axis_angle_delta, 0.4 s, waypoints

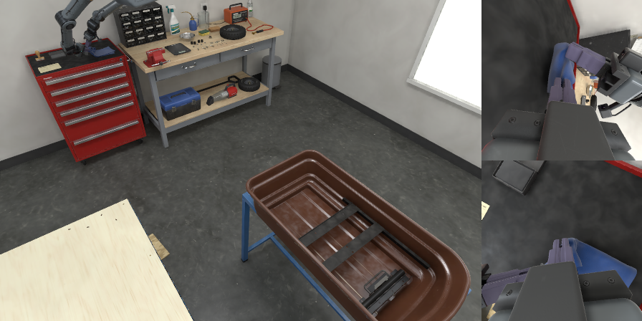R 622 100 1038, 53 19 -83, 33 -94 0, 3. L 557 151 1031, 32 -85 -41, -24 -49 84, 5. Base. Camera -1779 1496 2049, 40 -62 -68, -84 -55 0

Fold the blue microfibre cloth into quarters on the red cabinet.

right position: 0.1 -0.4 1.1; rotation: -0.99 0.10 -0.05 0.8; gripper: 0.0
left position: -0.2 0.0 0.8; rotation: -0.90 0.43 -0.02 10.4; gripper: 0.0
base: 0.0 0.0 0.0
